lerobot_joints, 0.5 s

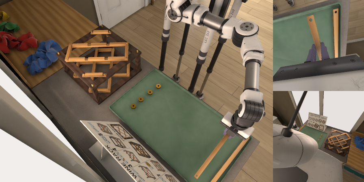R joints -95 98 99 68 79 85 -153, 541 561 83, 0 0 -100, -3 100 0, 15. Torso joints 686. Base. Camera 1024 527 934, -35 -41 -84, -72 70 -4
{"j1.pos": -95.2, "j2.pos": 98.4, "j3.pos": 99.4, "j4.pos": 67.9, "j5.pos": 78.8, "j6.pos": 84.5, "j7.pos": -152.9, "grip.pos": 14, "t1.pos": 686.3, "forward.pos": 0.0, "left.pos": 0.0, "turn_left.pos": 0.0}

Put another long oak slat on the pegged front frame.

{"j1.pos": -94.9, "j2.pos": 99.0, "j3.pos": 99.0, "j4.pos": 67.1, "j5.pos": 78.3, "j6.pos": 85.4, "j7.pos": -152.5, "grip.pos": 0, "t1.pos": 686.2, "forward.pos": 0.0, "left.pos": 0.0, "turn_left.pos": 0.0}
